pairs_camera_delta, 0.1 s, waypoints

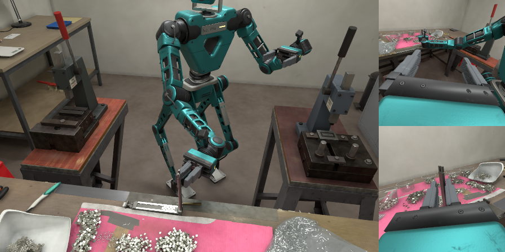R -19 155 797, -52 39 -76, -85 -34 40, 20. L 366 -280 1185, -78 41 -47, -62 -41 67, 94. Camera 1464, 1 -82 -57

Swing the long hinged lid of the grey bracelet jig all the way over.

R: position x=+30 y=+10 z=+0 rotation rx=+7.6 ry=-13.3 rz=+7.7 | L: position x=+0 y=+0 z=+0
